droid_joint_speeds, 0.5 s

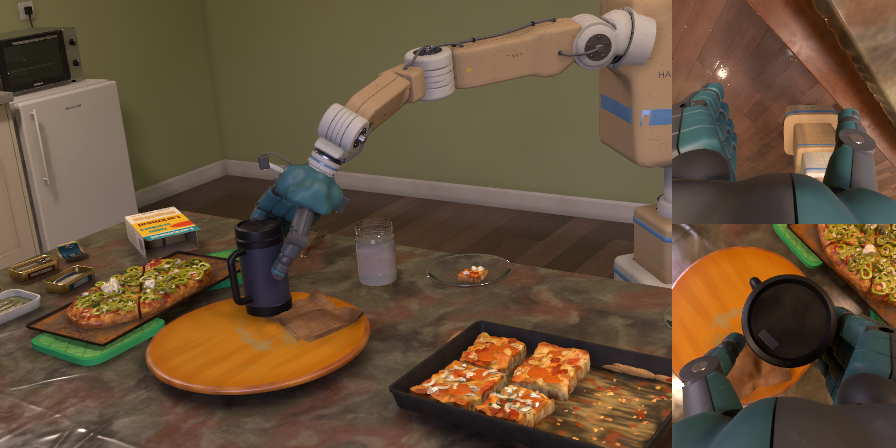R joints -4 87 54 -118 61 -33, 309 -972 146, 5 -57 -82, -100 -9 0, 116, tips 0 -72 180, 43 70 184, 14 70 184, -14 70 184, -43 70 184. L joints 54 16 65 19 -116 100, 652 241 94, -2 0 -100, 0 -100 0, 156, tips 0 97 180, 43 -93 183, 14 -93 183, -14 -93 183, -43 -93 183. Torso joints 440. Camera 1952 -1021 728, -95 10 -31, 13 99 -9

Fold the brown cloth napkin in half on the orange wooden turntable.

[-0.66, 0.34, 0.65, 0.21, -0.20, 0.76, 0.27, 0.000, 0.006, 0.001, 0.000, -0.004, 0.000, 0.000, -0.004, 0.000, 0.000, -0.003, 0.000, 0.000, -0.004, 0.000, 0.00, 0.00, -0.01, 0.00, 0.00, 0.00, 0.00, 0.000, 0.000, 0.000, 0.000, 0.000, 0.000, 0.000, 0.000, 0.000, 0.000, 0.000, 0.000, 0.000, 0.000, 0.000, 0.000]
